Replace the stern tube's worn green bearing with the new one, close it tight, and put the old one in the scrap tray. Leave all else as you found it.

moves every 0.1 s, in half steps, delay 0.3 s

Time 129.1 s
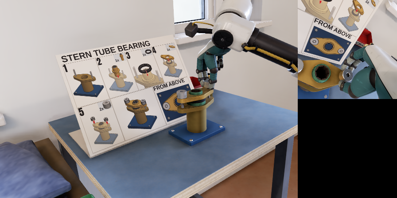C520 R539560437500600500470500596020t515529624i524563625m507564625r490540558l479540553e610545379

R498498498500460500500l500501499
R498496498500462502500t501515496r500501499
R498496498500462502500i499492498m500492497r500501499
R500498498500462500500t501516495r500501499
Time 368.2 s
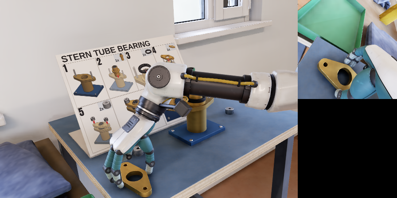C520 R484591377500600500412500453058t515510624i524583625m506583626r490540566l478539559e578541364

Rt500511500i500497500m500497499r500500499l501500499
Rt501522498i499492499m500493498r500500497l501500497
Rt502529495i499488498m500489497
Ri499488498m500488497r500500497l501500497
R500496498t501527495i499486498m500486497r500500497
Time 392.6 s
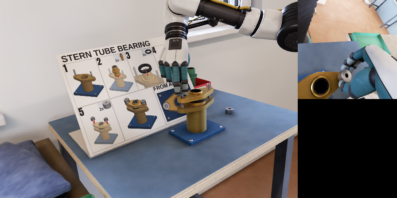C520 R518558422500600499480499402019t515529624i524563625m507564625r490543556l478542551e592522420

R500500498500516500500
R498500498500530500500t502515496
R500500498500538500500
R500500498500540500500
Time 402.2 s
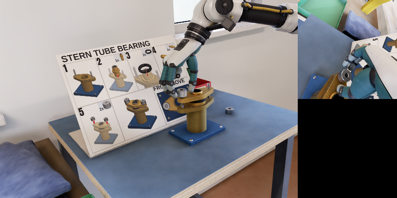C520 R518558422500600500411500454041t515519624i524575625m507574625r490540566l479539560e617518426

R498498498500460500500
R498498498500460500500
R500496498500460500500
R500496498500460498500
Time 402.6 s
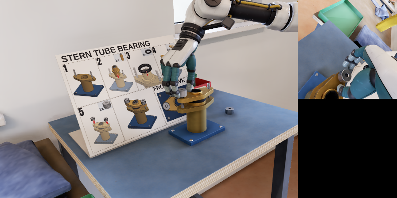C520 R518558422500600500428500431041t515519624i524575625m507574625r490540566l479539560e611518426

R500496500500460498500
R498498498500460500500
R500498498500460500500
R500496498500460500500
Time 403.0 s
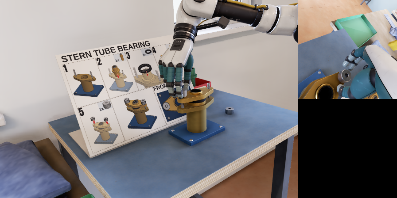C520 R518558423500600500451500413041t515519624i524575625m507574625r490540566l479539560e602520424

R500496498500462498500
R500498498500476498500
hold
R502496498
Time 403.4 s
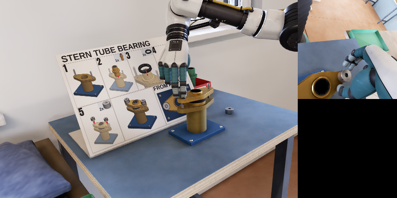C520 R518558423500600499478499402041t515519624i524575625m507574625r490540566l479539560e593522420

hold
Rt500505500i500496500m500496500
hold
Rt500505500i500496500m500496500
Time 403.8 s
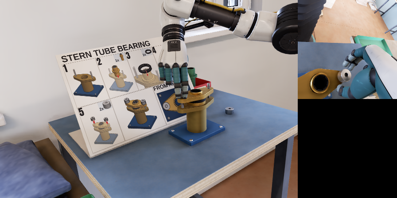C520 R517559423501600499489499401041t515519624i524575625m507574625r490540566l479539560e588523418

Rt500504500i500496500m500496500
Rt500504500i500496500m500496500
Rt500504500i500496500m500496500
Rt500504500i500496500m500496500
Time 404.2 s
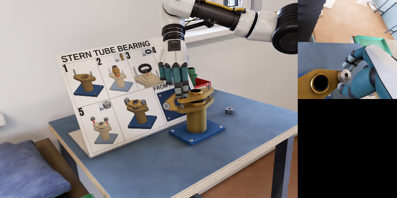C520 R518558423501600499489499401033t515523624i524571625m507571625r490540566l479539560e589523418

Rt500501500i500496500m500496500
Rt500499500i500498500m500501500
Rt500507498i499498499m499498499
Rt501514496i499496498m499495498r500500497l501501498
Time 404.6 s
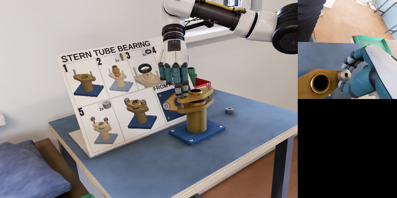C520 R517558423501600499489499401023t515527625i524565625m507565625r490540566l479539560e589523418

Rt502518495i499493498m499492497
Rr500500497l501500497
Ri499492498r500500497l500500497
Rr500500497
Rr500500497l500500498
Rt501516495r500500497l500501498
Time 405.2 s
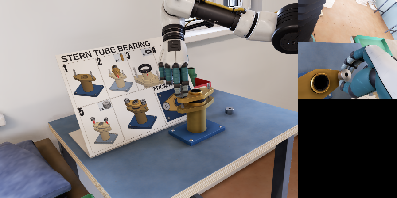C520 R518559423501600499489499401020t515530624i524565625m506564625r490540563l479540558e589523418

R501496496500502500500
R500496498500516500500r500501498l500501498
R500498498502530500500
R503498496502540502500
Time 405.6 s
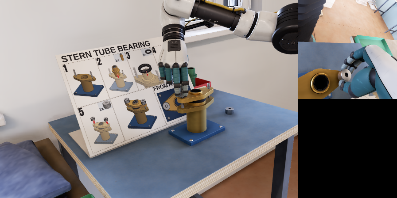C520 R518558423501600499489500401020t515530624i524565625m505564625r490540559l479540554e589523418

R503496496500540502500i498492498r499501499l500501499
R500496498500540500500
R498496498500540500500
R500496498500540500500t503515496r500502499
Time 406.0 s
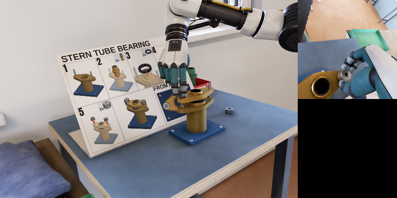C520 R518559423500600500471500404019t514530624i524564625m505564624r490541557l478541552e595522421

R501498496500540500500
R501498496500540500500
R500498498500540502500
R498498498502540502500
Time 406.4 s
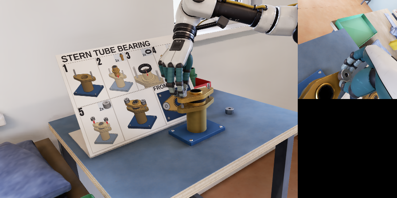C520 R518558423501600500444500417019t514530624i524564625m505564624r490542556l478542551e604520425

R498498498502540500500
R498498498500542500500
R500498498500542500500
R500498498500540500500
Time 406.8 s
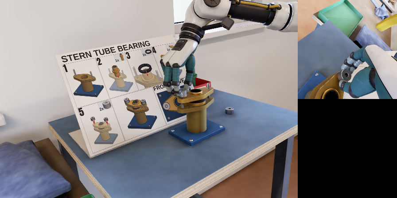C520 R518559423500600500423500437019t514530624i524564625m505564624r490543556l478542551e613518427

R498498498500540500500
R498498498500540500500
R498498498502540500500
R498498498502540500500
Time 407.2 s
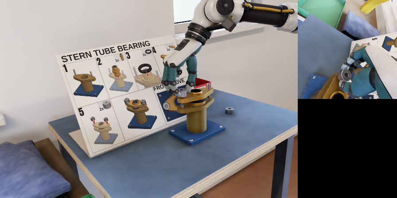C520 R518558423500600499407500462019t514530624i524564625m505564624r490543556l478542551e618518426

R498498498500540500500
R498498498500540498500
R498498498500540498500
R498498498500540500500
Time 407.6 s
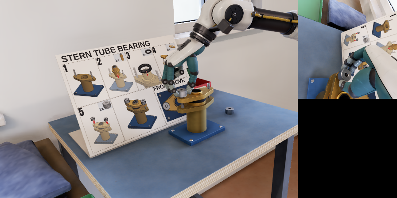C520 R518558423499600500401499487019t515530624i524564625m505564624r490543556l478542551e621523420

R500498498502540500500
R500498498502540498500
R498498500500540498500
R498498500500540500500
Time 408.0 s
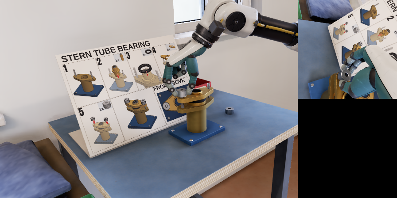C520 R518559422499600499402500519019t514530624i524564625m505564624r490543556l478542551e619531410

R498498500502540500500
R498498500502540498500t502516495m501495498
R498496500500540498500
R498496500500540500500
